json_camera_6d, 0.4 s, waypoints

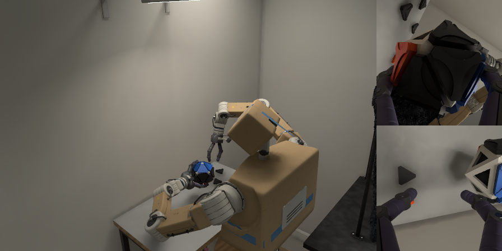R 146 191 1737, -17 99 4, -63 -7 -77, 65, tips 0 -42 146, 0 40 146. L 69 254 1626, 63 -21 75, -41 -91 9, 115, tips 0 65 148, 0 -67 148. Base. Camera 1020, -5 -92 -38
{"right": {"position": [0.146, 0.191, 1.737], "rotation": [0.756, 0.155, -0.636, -0.634, -0.072, -0.770], "gripper": 0.065, "thumb": [0.000, -0.042, 0.146], "index": [0.000, 0.040, 0.146]}, "left": {"position": [0.069, 0.254, 1.626], "rotation": [-0.660, 0.365, 0.657, -0.409, -0.908, 0.093], "gripper": 0.115, "thumb": [0.000, 0.065, 0.148], "index": [0.000, -0.067, 0.148]}, "base": [0.000, 0.000, 0.000]}

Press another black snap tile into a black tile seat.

{"right": {"position": [0.164, 0.272, 1.796], "rotation": [0.709, 0.210, -0.673, -0.705, 0.203, -0.680], "gripper": 0.065, "thumb": [0.000, -0.041, 0.146], "index": [0.000, 0.041, 0.146]}, "left": {"position": [0.069, 0.255, 1.627], "rotation": [-0.708, 0.170, 0.685, -0.411, -0.888, -0.204], "gripper": 0.100, "thumb": [0.000, 0.035, 0.150], "index": [0.000, -0.020, 0.151]}, "base": [0.000, 0.000, 0.000]}
